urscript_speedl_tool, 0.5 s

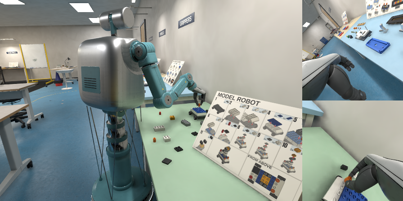R 338 373 1206, 3 100 -1, 99 -3 15, 4, tips 15 32 124, 16 57 125, 6 45 63. L -294 249 1641, 0 100 1, 3 1 -100, 75, tips 15 -2 124, 23 -92 125, 6 -92 125. Base. Camera 458, -1 27 96, 100 4 0

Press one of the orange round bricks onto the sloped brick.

speedl(in_tool([0.000, -0.002, 0.003, 0.00, 0.00, 0.01]), a=5) # right
rq_move(255) # right
set_thumb([0.000, 0.000, 0.000]) # right
set_index([0.000, 0.000, 0.000]) # right
set_middle([0.000, 0.000, 0.000]) # right
speedl(in_tool([0.000, 0.000, 0.000, 0.00, 0.00, 0.00]), a=5) # left
rq_move(56) # left
set_thumb([0.000, 0.000, 0.000]) # left
set_index([0.000, 0.000, 0.000]) # left
set_middle([0.000, 0.000, 0.000]) # left
set_base([0.000, 0.000, 0.000])
